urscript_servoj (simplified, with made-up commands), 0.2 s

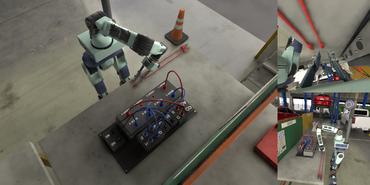R joints -5 76 46 115 104 -91 -161, 300 75 57, 0 -76 -65, 100 0 0, 28. Torso joints 452. Base. Camera 881 -370 1161, -39 31 -87, 63 78 -1
servoj([-0.0895, 1.3328, 0.8051, 2.0122, 1.8236, -1.5906, -2.8133])
rq_move(203)
set_torso([0.452])
set_base([0.000, 0.000, 0.0000])

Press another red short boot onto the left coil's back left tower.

servoj([-0.1022, 1.3608, 0.7837, 1.9947, 1.8033, -1.5760, -2.8036])
